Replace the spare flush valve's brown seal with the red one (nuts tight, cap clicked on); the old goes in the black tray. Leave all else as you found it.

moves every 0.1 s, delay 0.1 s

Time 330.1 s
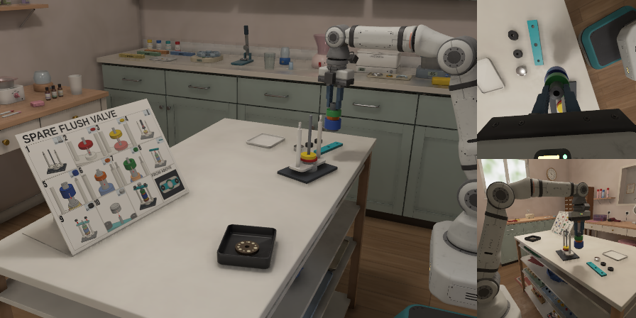C520 R581600643500600502571501430025e653549584

R499467497
R499467497
R497468496
R495469493
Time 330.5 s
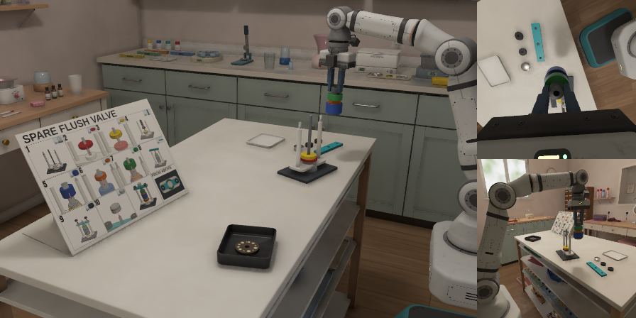C520 R581586642500600502571501430025e651549585

R490473488
R486477483
R482485478
R481491476
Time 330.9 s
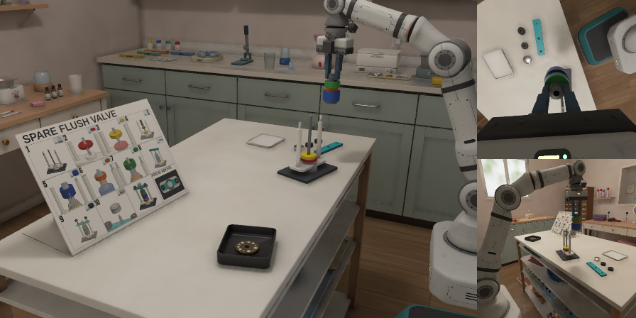C520 R576576636500600502571501430025e647551586

R480495474
R480497475
R480498474
R480498474
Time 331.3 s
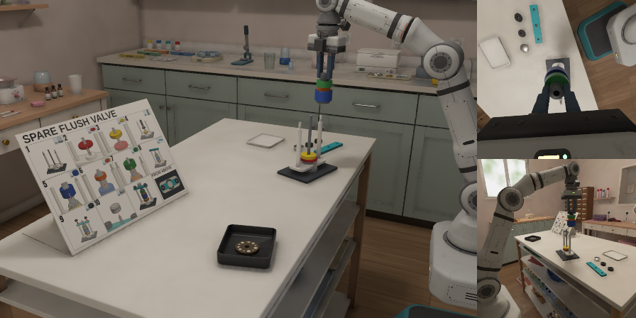C520 R568574626500600502571501430025e642552584

R481499475
R482502478
R485507484
R489511489
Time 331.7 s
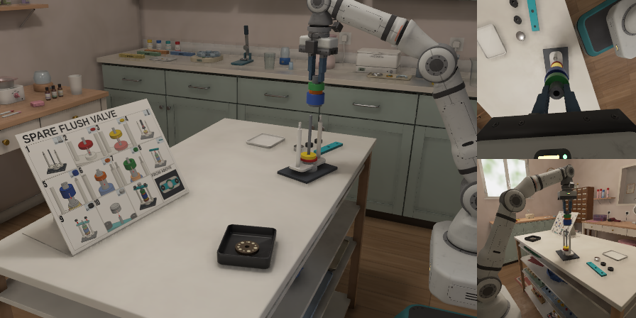C520 R560574616500600502571501430025e638553582

R494512495
R498510498
R500506500
hold
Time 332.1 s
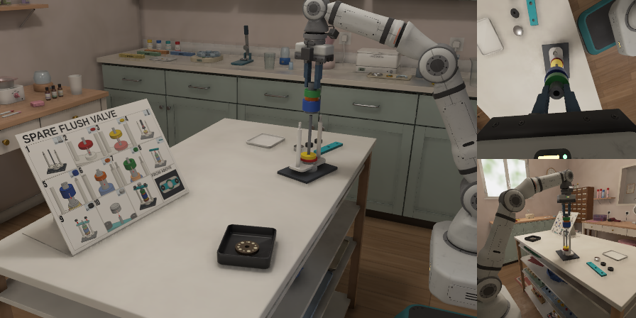C520 R557579614500600502571501430025e637553581

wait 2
R500500500
R500501500
R501502500
R501503500
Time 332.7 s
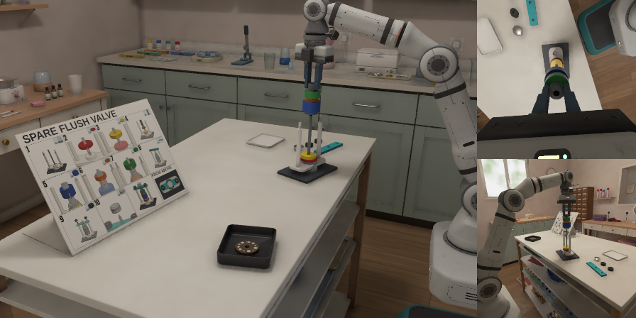C520 R557579614500600502571501430025e638553581

R501503500
R500503500
R500503500
R500503500
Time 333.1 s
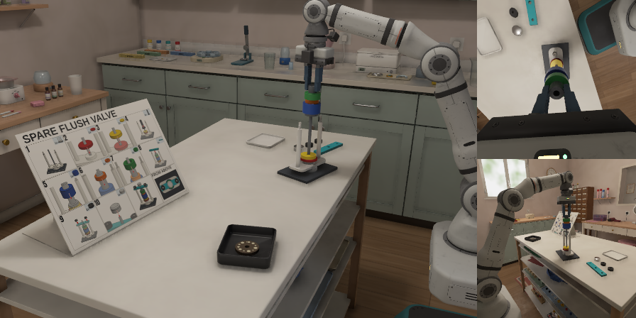C520 R558581614500600502571501430025e639553580

R499503500
R499503500
R500504501
R500503501
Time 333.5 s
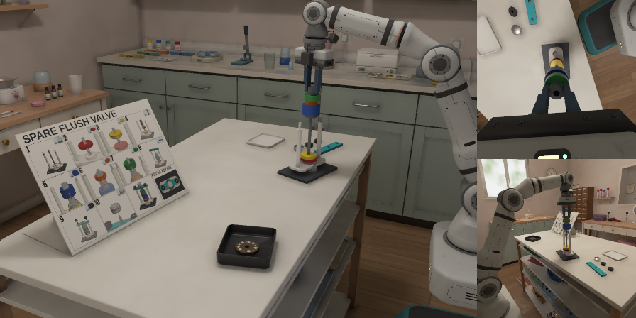C520 R557582614500600502571501430025e639553580

R500503501
R500504500
R501505500
R501505500
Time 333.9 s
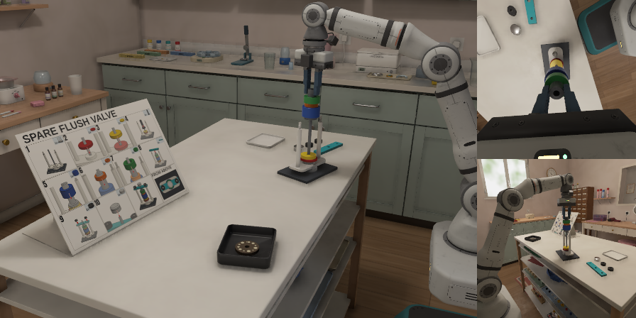C520 R557584614500600501571501430025e639552580

R500505500
R500505500
R500505500
R500505500
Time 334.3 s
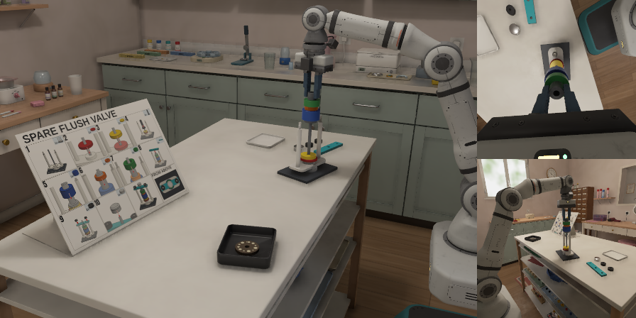C520 R557586614500600501571501430025e640552580

R500505500
R501505500
R501505501
R501505501
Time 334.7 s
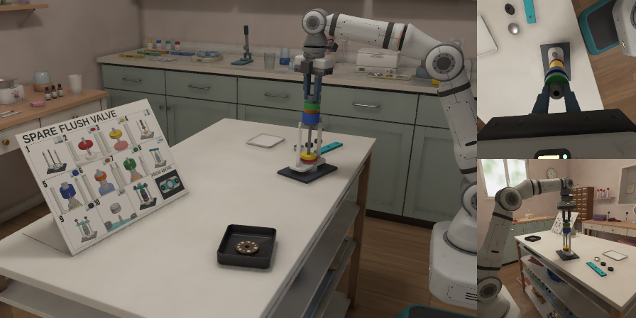C520 R557589614500600502571501430025e641551579

R501505500
R501504500
R501504500
R500505500
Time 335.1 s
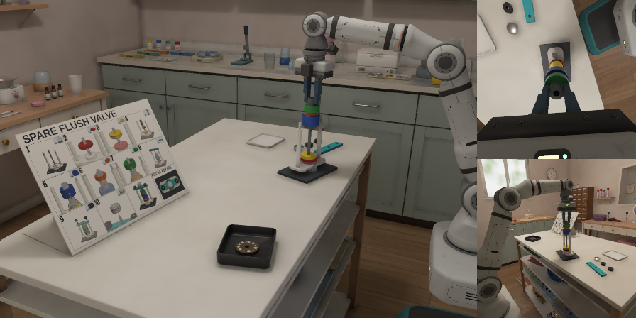C520 R558591614500600501571501430025e642551579

R500506500
R500505500
R500504500
R500502500
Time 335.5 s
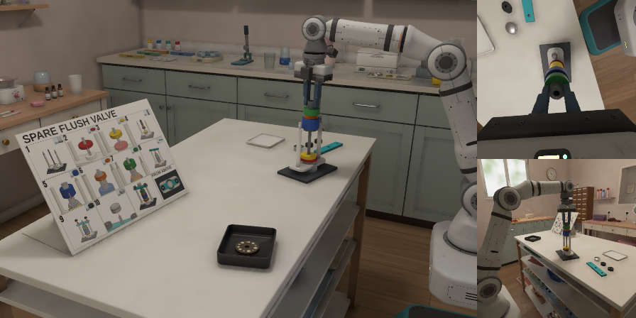C520 R557593614500600502571501430025e642551579

R500501500
hold
hold
hold
R500502499
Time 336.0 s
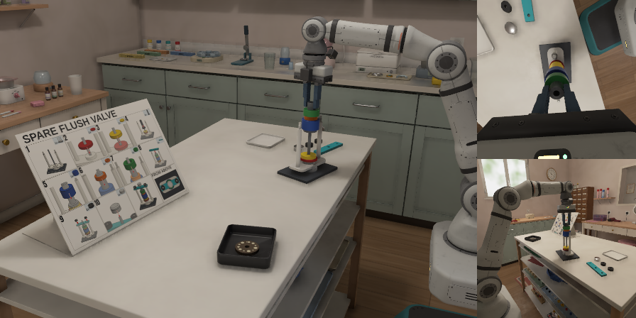C520 R557594614500600502571501430025e642551579

R500504499
R500505500
R500505500
R500506500
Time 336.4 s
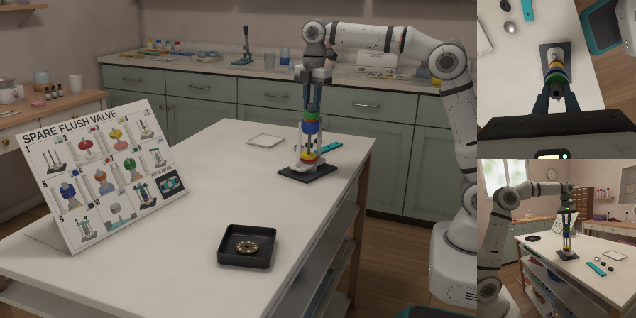C520 R557596614500600502571501430025e642551579

R501505500
R501505500
R501505500
R500506500
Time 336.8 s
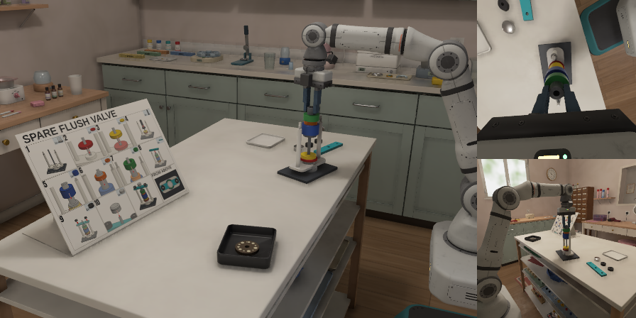C520 R558598614500600502571501430025e643551578

R500505500
R500505500
R500505500
R500506500
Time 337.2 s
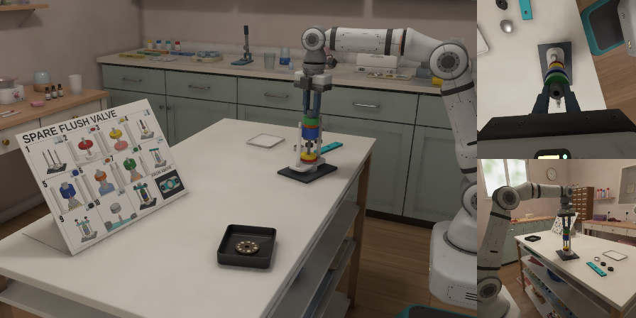C520 R557601614500600502571501430025e643551578

R500506500
R500505500
R500505500
R500505500
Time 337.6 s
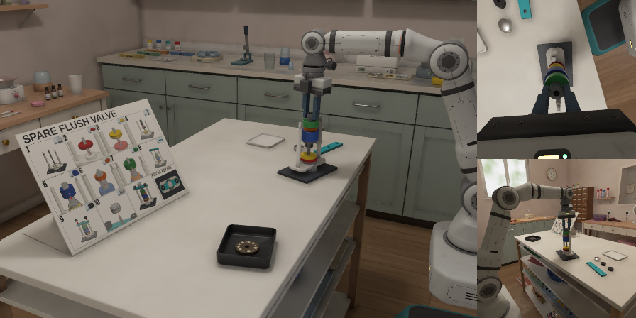C520 R557603614500600502571501430025e643550578

R500505500
R500504500
R500504500
R500505499
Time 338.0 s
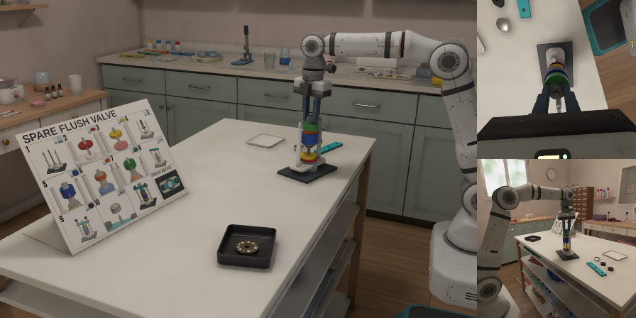C520 R557605614500600502571501430025e643550578

R500505499
R500505500
R500505501
R500505501
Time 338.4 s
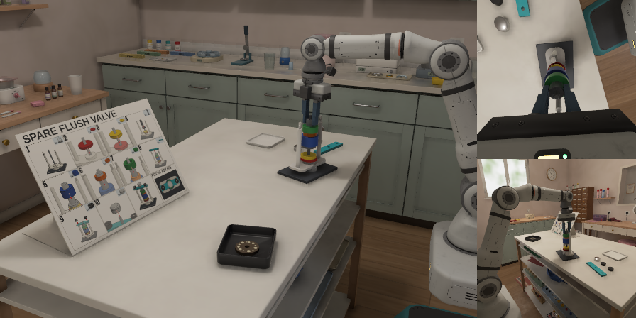C520 R557607614500600502571501430025e643550578

R501505500
R501505500
R501505500
R500506500
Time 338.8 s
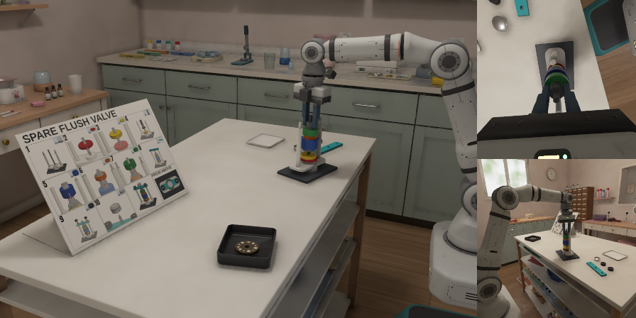C520 R557610614500600502571501430025e643550578

R500505500
R500503500
hold
hold
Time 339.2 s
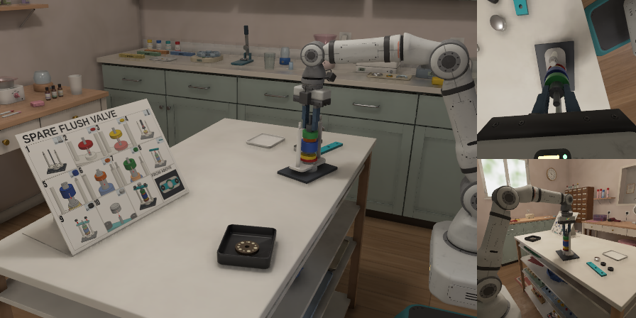C520 R557612614500600502571501430025e643550578

hold
R501500500
R501501500
R500502500
R500502500
R500502500
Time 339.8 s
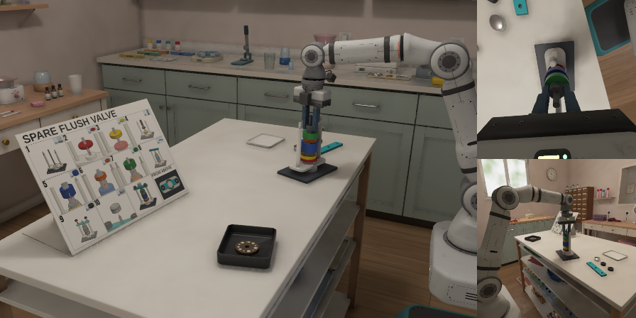C520 R557612614500600502571501430025e644550578

R500502500
R500502500
R500502500
R500502500
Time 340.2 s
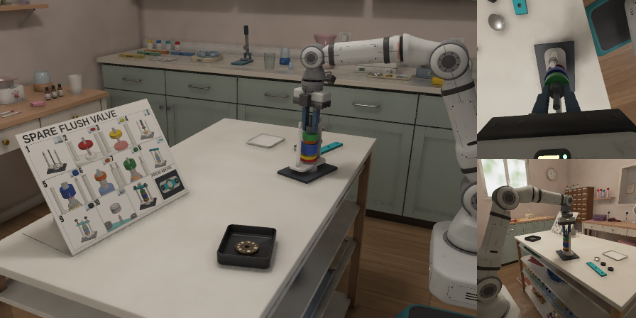C520 R557613614500600502571501430025e643550578

R500503500
R500500500
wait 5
R500500500500500500519
hold
hold
